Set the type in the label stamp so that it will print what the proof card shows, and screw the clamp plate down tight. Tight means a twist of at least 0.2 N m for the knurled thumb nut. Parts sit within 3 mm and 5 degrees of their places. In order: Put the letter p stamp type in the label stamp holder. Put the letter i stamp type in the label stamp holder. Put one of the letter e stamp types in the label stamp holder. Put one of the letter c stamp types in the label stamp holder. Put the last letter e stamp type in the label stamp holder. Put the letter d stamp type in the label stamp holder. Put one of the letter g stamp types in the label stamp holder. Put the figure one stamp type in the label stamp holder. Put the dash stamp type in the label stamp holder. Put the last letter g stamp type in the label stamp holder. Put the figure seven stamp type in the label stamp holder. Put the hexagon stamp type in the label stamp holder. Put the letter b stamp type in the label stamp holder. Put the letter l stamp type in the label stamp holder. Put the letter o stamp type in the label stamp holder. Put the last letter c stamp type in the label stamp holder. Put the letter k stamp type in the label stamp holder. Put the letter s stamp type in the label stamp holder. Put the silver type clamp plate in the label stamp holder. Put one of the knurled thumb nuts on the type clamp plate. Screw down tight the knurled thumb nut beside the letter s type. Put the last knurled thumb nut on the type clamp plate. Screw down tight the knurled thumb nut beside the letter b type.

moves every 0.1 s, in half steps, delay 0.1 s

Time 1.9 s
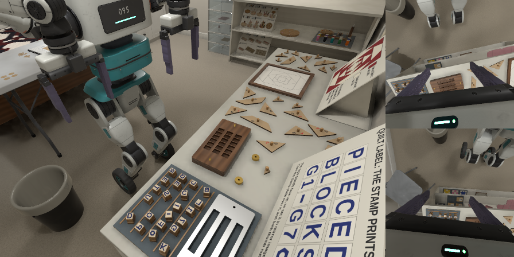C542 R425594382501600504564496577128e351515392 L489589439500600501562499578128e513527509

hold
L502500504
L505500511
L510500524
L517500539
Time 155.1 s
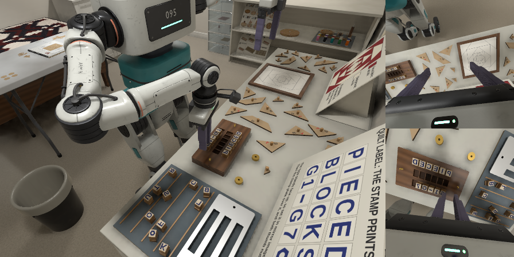C542 R507635378500600496457496410024e444567338 L572589482500600501563499578128e565545551

R479502461500536500500
R480502459500538500500
R480500459500538500500
R477500460499536502500
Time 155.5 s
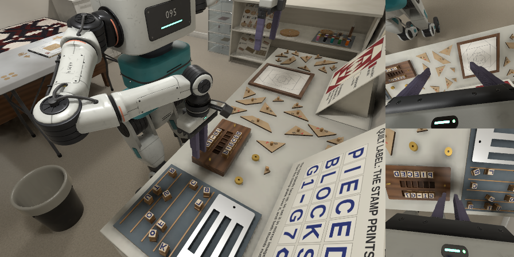C542 R502635369499600496433497426024e435566336 L572589482500600501563499578128e565545551

R477500460499536502500
R475498458500538500500
R475498458500538500500
R475500458500536500500
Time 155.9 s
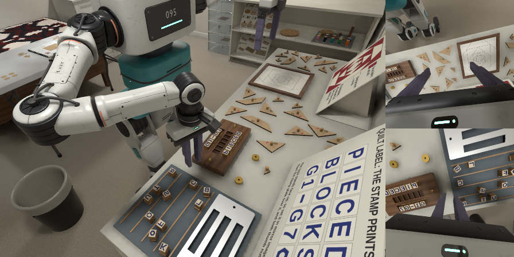C542 R496635360498600497414496449024e426565336 L572589482500600501563499578128e565545551

R477500460499536502500
R477500460499538502500
R475502458500538500500
R474502460500536500500
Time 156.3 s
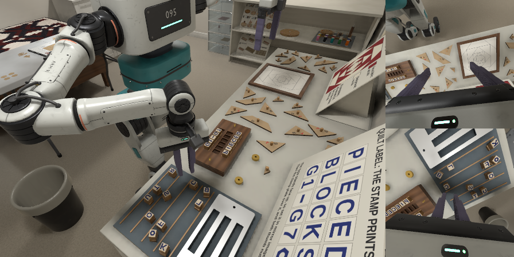C542 R491635351496600497403496475024e419564336 L572589482500600501563499578128e565545551

R478500462500536500500
R480498462500536500500
R480498459500538500500
R478500458499538502500
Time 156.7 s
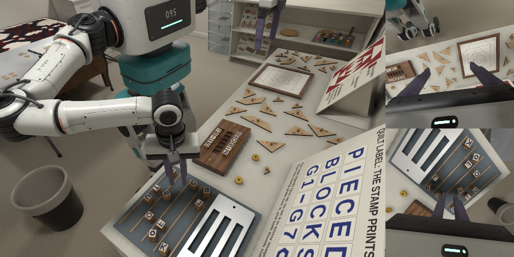C542 R485635343496600499400496504024e412563337 L572589482500600501563499578128e565545551

R479500461499536502500
R479500463498536499500
R480502466498538499500
R482502466500538500500
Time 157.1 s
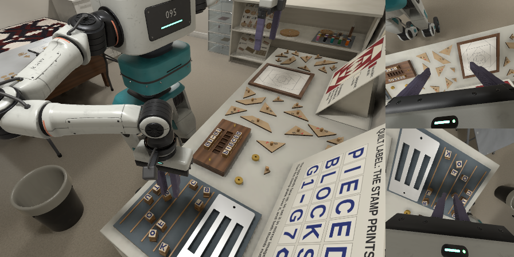C542 R480635335496600500406496532024e407561337 L572589482500600501563499578128e565545551

R485502470500534500500
R489502480500520500500
hold
hold
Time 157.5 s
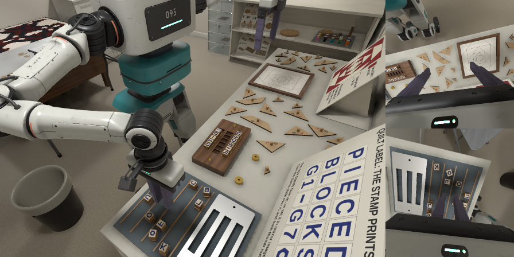C542 R477635329496600501416496554024e404561338 L572589482500600501563499578128e565545551

R500500500
R498500499499502502500
R492500487499516502500
R486498475500530500500
R483498469500536500500e489488502
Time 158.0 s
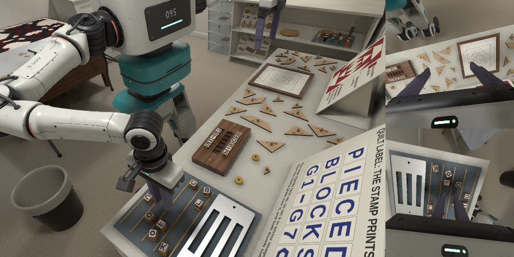C542 R476635328495600501419496559024e404561338 L572589482500600501563499578128e565545551

R485500470500538500500
R485500472500538500500
R486500475500538500500
R487500476500538500500
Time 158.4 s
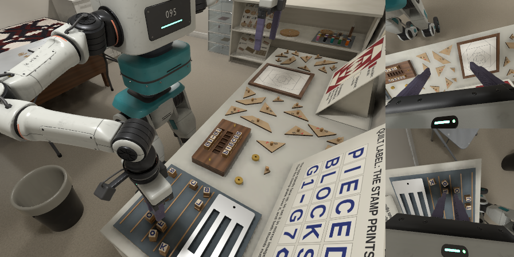C542 R473635321496600502442496581024e401559339 L572589482500600501563499578128e565545551

R489500478500538500500
R489500480500536500500
R489500480498536499500
R491500484498536499500
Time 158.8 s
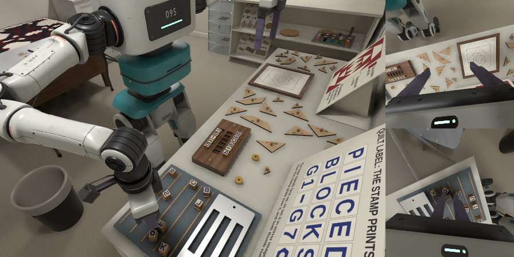C542 R471635317497600504465495593024e401559339 L572589482500600501563499578128e565545551

R492500487500538500500
R492500490500538500500
R495500494500536500500
R496504495500528500500
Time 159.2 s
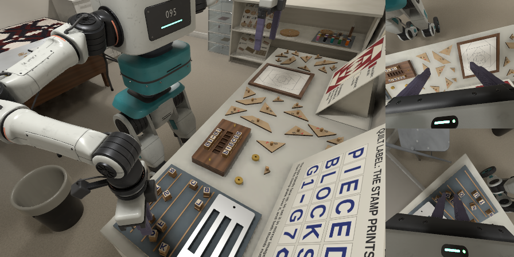C542 R469635314498600504493496600024e400559339 L572589482500600501563499578128e565545551

R498508496500520500500
R498514499
R500520500500502500500
R500522500
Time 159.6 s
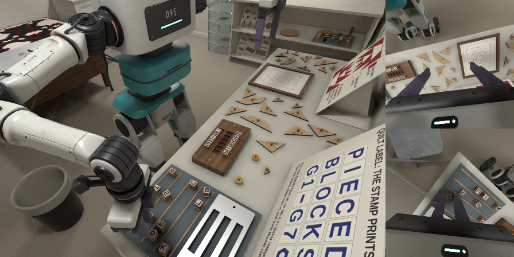C542 R469638313499600504509496599024e400560340 L572589482500600501563499578128e565545551

R500522500
R500518500
R502510501
R500504500
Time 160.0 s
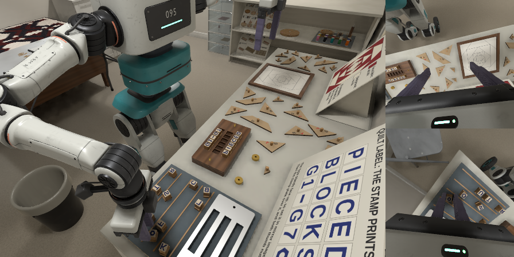C542 R469642313499600504509496599024e400561340 L572589482500600501563499578128e565545551

R500502500
hold
hold
R500502500
R500506500
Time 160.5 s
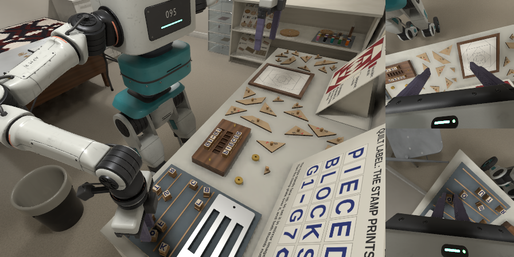C542 R469642313499600504509496599024e400561339 L572589482500600501563499578128e565545551

R500512500
R500514500
R500514500
R501514498
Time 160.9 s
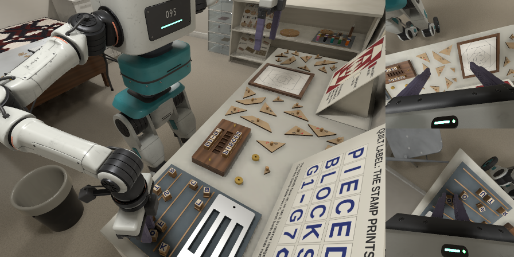C542 R469645313499600504509496599024e401562339 L572589482500600501563499578128e565545551

R501510498
R500506500
hold
hold
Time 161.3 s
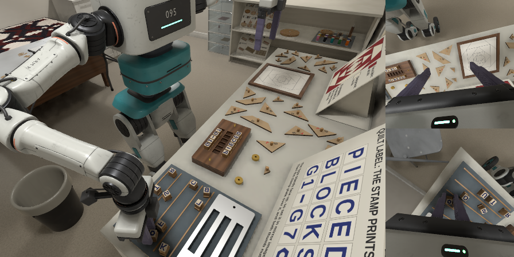C542 R469647313499600504509496599024e401562339 L572589482500600501563499578128e565545551

hold
R500500500500500500486
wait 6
R500500500500500500492
hold
hold
R500486500
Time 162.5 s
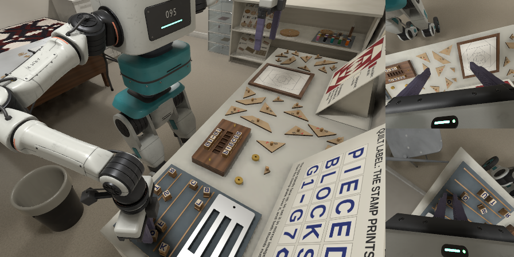C542 R469647313499600504509496599018e401562339 L572589482500600501563499578128e565545551

R498470499
R498454499
R500446500
R500452503502492501500
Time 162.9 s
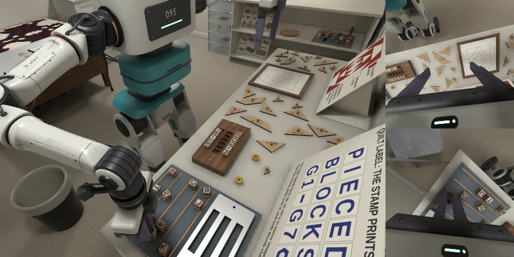C542 R469641313499600504509496599018e400561340 L572589482500600501563499578128e565545551

R504466505502482501500
R505484506499474502500
R504494508500466500500
R505500511500462500500
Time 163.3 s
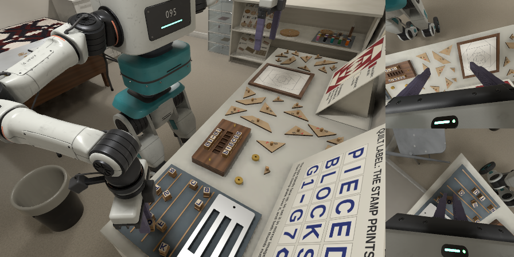C542 R469633314498600504497496600018e400559339 L572589482500600501563499578128e565545551

R506502512500464500500
R510502514500464500500
R510500517500462500500e504494498
R512498521500462500500
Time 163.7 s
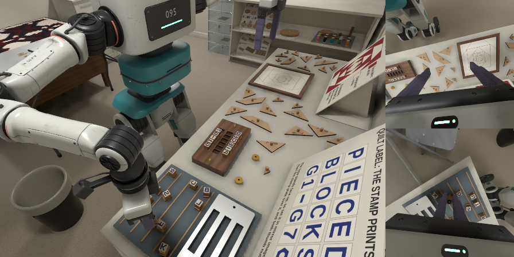C542 R470633316497600503469496595018e400559339 L572589482500600501563499578128e565545551

R514498522500464500500
R514502525500464500500
R513502526500464500500
R515500528500462500500
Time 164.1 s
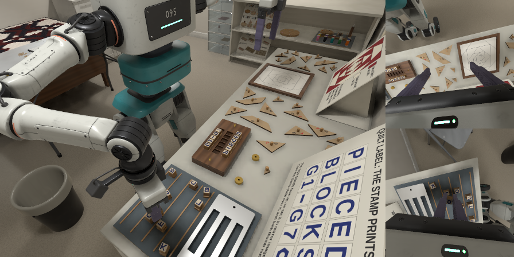C542 R473633321496600502443496582018e402559339 L572589482500600501563499578128e565545551

R517500531500462500500
R518500534502464501500
R518500534502464501500
R519500535501462498500
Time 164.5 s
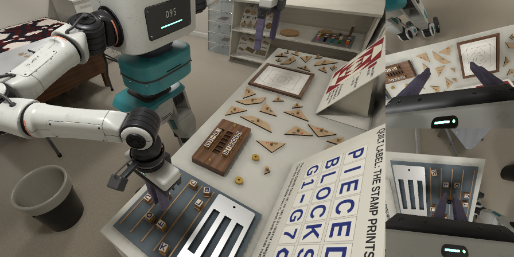C542 R476633327495600501422496562018e404560338 L572589482500600501563499578128e565545551

R519500535501462498500
R521498537500464500500
R521498537500464500500
R522500538500462500500
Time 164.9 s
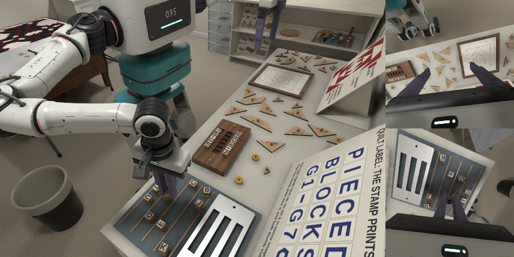C542 R481633335496600500407496537018e407561337 L572589482500600501563499578128e565545551

R524500539500462500500
R524500539500464500500e528500495
R523500540500464500500
R523500543501464498500
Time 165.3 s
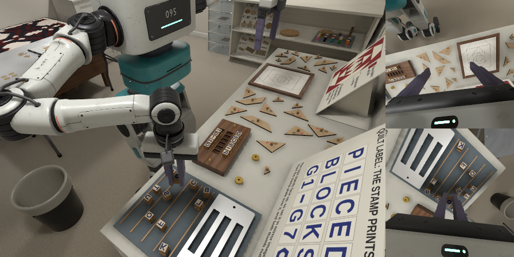C542 R486633343496600498400496508018e413562336 L572589482500600501563499578128e565544551

R524500546501462498500
R524500546500462500500
R525500544500464500500
R525502544502464501500
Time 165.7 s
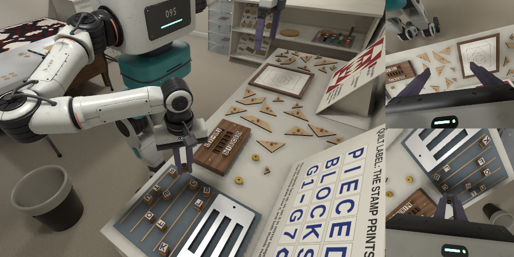C542 R491633353497600497402496479018e420563336 L572589482500600502563499578128e565544551

R525502544500462500500
R526500543500462500500
R528500544500464500500
R528500544501464498500e545500502
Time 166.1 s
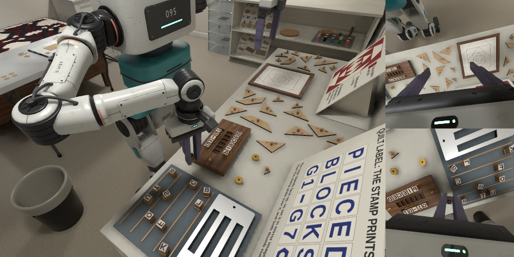C542 R497633362497600496413496452018e429565336 L572589482500600502563499578128e565544551

R526500543501462498500
R523498543500462500500
R523498543500464500500
R523500543502464501500
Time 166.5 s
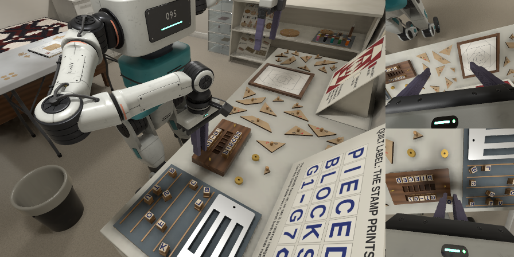C542 R504633372499600495430496429018e439566337 L572589481501600501563499578128e565545551

R525500542502464501500
R525500542501464498500
R522500542500462497500
R520502541500462500500
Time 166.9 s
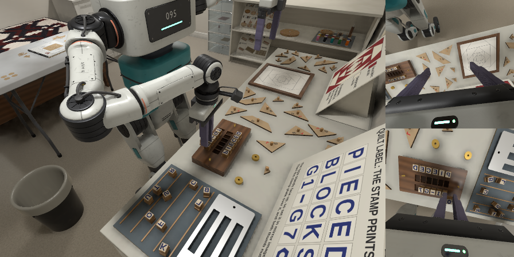C542 R509633381499600496453496412018e448566339 L572589482500600501563499578128e565545551

R521502539500462500500
R520500538501464498500
R518500534501466498500
R510500521500478500500
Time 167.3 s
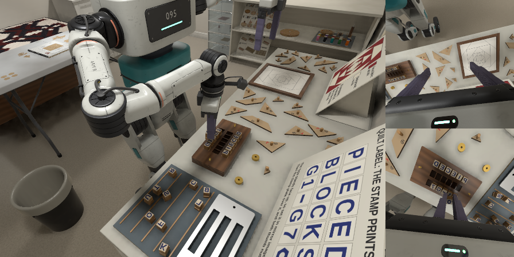C542 R514633390501600496481496402018e457567342 L572589482500600502563499578128e565545551

R503500507
hold
hold
R510500514500484500500
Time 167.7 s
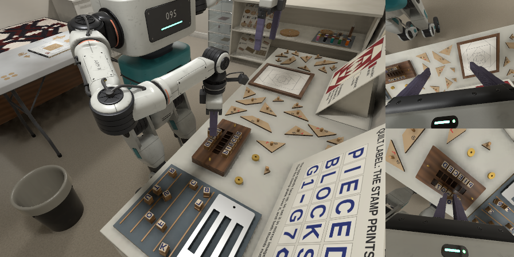C542 R516633392502600496490496401018e460567344 L572589482500600501563499578128e565545551

R518500530500468500500
R519500533500464500500
R515500530500464500500
R515500528500462500500
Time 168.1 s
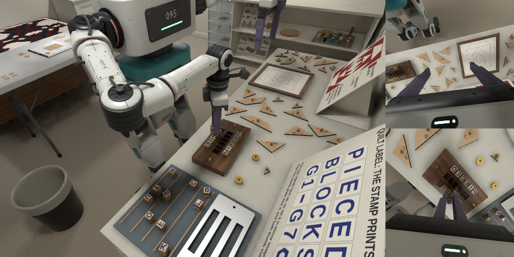C542 R519633397502600496510496401018e465567346 L572589482500600501563499578128e565545551

R516498526500462500500
R516498526501464498500
R514498525501464498500
R512500521500462500500
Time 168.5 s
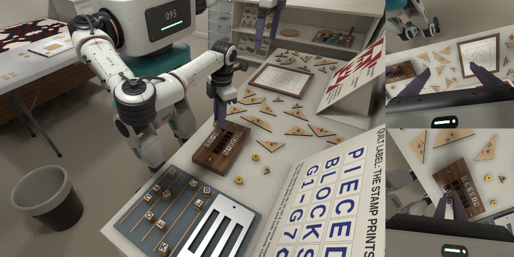C542 R523633404504600497541496409018e472566351 L572589482500600501563499578128e565545551

R512500518500462500500
R510500514500464500500
R508500513500464500500
R506500512500462500500
